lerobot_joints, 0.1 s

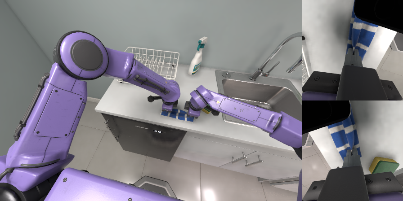R joints 86 38 85 105 43 94 135, 523 -112 37, 24 -2 -97, 97 -6 24, 3. L joints 126 -2 37 94 -48 -46 -7, 527 19 36, 25 0 -97, -97 -1 -25, 3. Torso joints 757. Camera 124 18 598, 61 14 -78, 23 -97 0
{"right_j1.pos": 85.8, "right_j2.pos": 38.3, "right_j3.pos": 84.6, "right_j4.pos": 104.7, "right_j5.pos": 43.0, "right_j6.pos": 94.0, "right_j7.pos": 134.6, "right_grip.pos": 3, "left_j1.pos": 126.4, "left_j2.pos": -1.9, "left_j3.pos": 36.8, "left_j4.pos": 94.1, "left_j5.pos": -47.9, "left_j6.pos": -45.8, "left_j7.pos": -7.3, "left_grip.pos": 3, "t1.pos": 757.1}

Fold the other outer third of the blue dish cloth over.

{"right_j1.pos": 85.6, "right_j2.pos": 36.7, "right_j3.pos": 85.0, "right_j4.pos": 100.4, "right_j5.pos": 47.9, "right_j6.pos": 95.8, "right_j7.pos": 130.2, "right_grip.pos": 5, "left_j1.pos": 122.2, "left_j2.pos": 0.6, "left_j3.pos": 39.2, "left_j4.pos": 89.6, "left_j5.pos": -41.3, "left_j6.pos": -52.6, "left_j7.pos": -12.1, "left_grip.pos": 0, "t1.pos": 757.1}
